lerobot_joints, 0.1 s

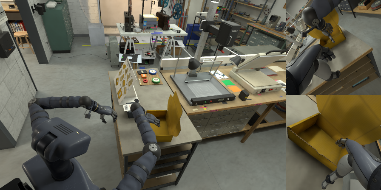R joints 90 -5 -87 57 51 -99 97, 654 29 955, 0 0 -100, 77 -64 0, 96, tips 15 -25 116, 21 118 117, 4 119 117, -13 119 115, -28 116 93. L joints 89 79 -75 132 87 -55 16, 444 211 1020, 13 -11 -98, -75 64 -17, 44, tips 15 -17 124, 21 -76 125, 4 -76 125, -13 -76 121, -28 -79 110. Torso joints 633. Base. Camera 3 -386 1860, 62 47 -63, 65 -76 8
{"right_j1.pos": 90.1, "right_j2.pos": -4.7, "right_j3.pos": -86.5, "right_j4.pos": 56.7, "right_j5.pos": 51.2, "right_j6.pos": -99.0, "right_j7.pos": 97.2, "right_grip.pos": 100, "right_thumb_x.pos": 14.8, "right_thumb_y.pos": -24.6, "right_thumb_z.pos": 116.0, "right_index_x.pos": 21.3, "right_index_y.pos": 118.2, "right_index_z.pos": 116.6, "right_middle_x.pos": 4.1, "right_middle_y.pos": 118.9, "right_middle_z.pos": 117.4, "right_ring_x.pos": -12.7, "right_ring_y.pos": 118.6, "right_ring_z.pos": 114.7, "right_little_x.pos": -28.4, "right_little_y.pos": 116.2, "right_little_z.pos": 93.2, "left_j1.pos": 88.9, "left_j2.pos": 78.6, "left_j3.pos": -75.5, "left_j4.pos": 131.8, "left_j5.pos": 86.8, "left_j6.pos": -54.6, "left_j7.pos": 16.3, "left_grip.pos": 45, "left_thumb_x.pos": 14.7, "left_thumb_y.pos": -17.3, "left_thumb_z.pos": 124.4, "left_index_x.pos": 20.5, "left_index_y.pos": -75.7, "left_index_z.pos": 124.9, "left_middle_x.pos": 3.6, "left_middle_y.pos": -76.1, "left_middle_z.pos": 124.7, "left_ring_x.pos": -12.8, "left_ring_y.pos": -76.4, "left_ring_z.pos": 121.1, "left_little_x.pos": -27.9, "left_little_y.pos": -78.6, "left_little_z.pos": 109.5, "t1.pos": 633.3, "forward.pos": 0.0, "left.pos": 0.0, "turn_left.pos": 0.0}

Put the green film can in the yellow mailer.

{"right_j1.pos": 92.7, "right_j2.pos": -0.6, "right_j3.pos": -86.4, "right_j4.pos": 63.4, "right_j5.pos": 53.8, "right_j6.pos": -100.3, "right_j7.pos": 96.5, "right_grip.pos": 100, "right_thumb_x.pos": 14.7, "right_thumb_y.pos": -26.1, "right_thumb_z.pos": 115.2, "right_index_x.pos": 21.3, "right_index_y.pos": 115.4, "right_index_z.pos": 118.5, "right_middle_x.pos": 4.1, "right_middle_y.pos": 116.7, "right_middle_z.pos": 119.2, "right_ring_x.pos": -12.7, "right_ring_y.pos": 116.5, "right_ring_z.pos": 116.3, "right_little_x.pos": -28.4, "right_little_y.pos": 112.8, "right_little_z.pos": 95.6, "left_j1.pos": 90.2, "left_j2.pos": 78.5, "left_j3.pos": -76.6, "left_j4.pos": 131.7, "left_j5.pos": 86.9, "left_j6.pos": -54.6, "left_j7.pos": 16.4, "left_grip.pos": 45, "left_thumb_x.pos": 14.6, "left_thumb_y.pos": -17.3, "left_thumb_z.pos": 123.9, "left_index_x.pos": 20.1, "left_index_y.pos": -75.8, "left_index_z.pos": 124.9, "left_middle_x.pos": 3.7, "left_middle_y.pos": -76.9, "left_middle_z.pos": 124.7, "left_ring_x.pos": -12.8, "left_ring_y.pos": -76.8, "left_ring_z.pos": 121.4, "left_little_x.pos": -28.3, "left_little_y.pos": -79.0, "left_little_z.pos": 109.5, "t1.pos": 631.4, "forward.pos": 0.0, "left.pos": 0.0, "turn_left.pos": 0.0}
